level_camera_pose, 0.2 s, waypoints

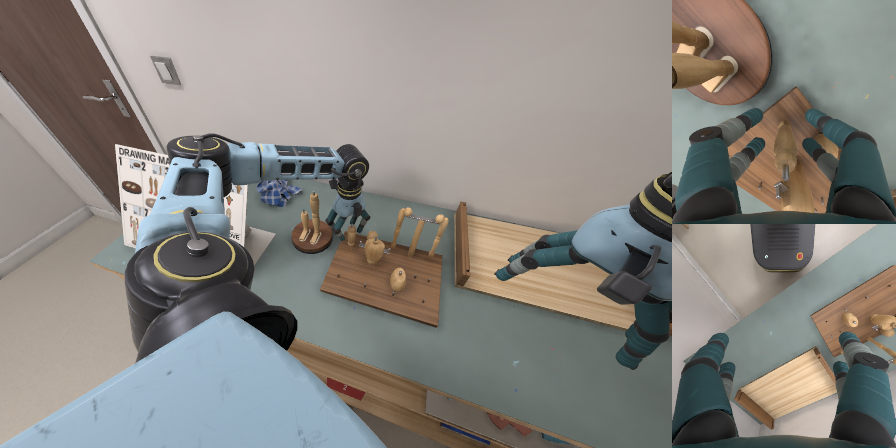R 278 282 145, 0 100 0, -62 0 78, 112, tips 19 -66 131, 19 66 131, -19 66 131, -19 -66 131. L 33 539 504, 0 100 0, 86 0 52, 43, tips 19 30 131, 19 -30 131, -19 -30 131, -19 30 131. Base. Head 52 46. Camera 607, 0 72 70, 100 0 0
R569571286500600500438500578112t500500500i500500500m500500500r500500500 L508635376500600500586500552043t500500500i500500500m500500500r500500500 B500500500 E500500

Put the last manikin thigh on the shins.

L509635376500600500586500552043r500499500
